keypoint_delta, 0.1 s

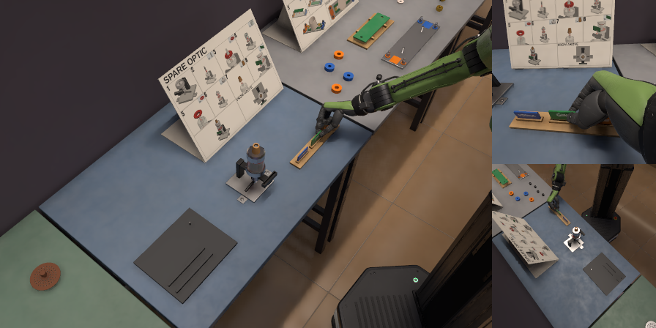R 235 1117 984, -45 80 -40, -66 0 75, 0, tips 15 39 124, 16 52 125, 6 44 67, -10 41 59. Base. Camera 1157, 0 79 61, 100 0 0

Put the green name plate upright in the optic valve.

R488474488502500498502501498t503519492i504481491m500500497r500501498 B500500500
